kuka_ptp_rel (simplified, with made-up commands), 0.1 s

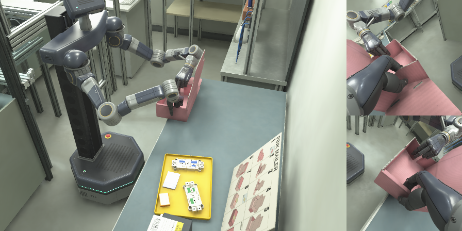R joints 31 77 -63 64 96 -93 -66, 544 -140 897, 4 -6 -100, -11 99 -7, 4, tips 17 34 124, 23 54 124, 6 53 123, -10 43 53, -22 41 51. L joints 20 60 -36 62 88 -104 -65, 509 73 886, -13 -22 -97, 16 96 -24, 0, tips 12 -43 122, 25 -51 126, 5 -55 126, -10 -43 55, -21 -43 50. Torso joints 466. Base. Camera 930 -1376 1954, -23 73 -64, 95 30 0

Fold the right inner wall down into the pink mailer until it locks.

R: GRIP(0.0)
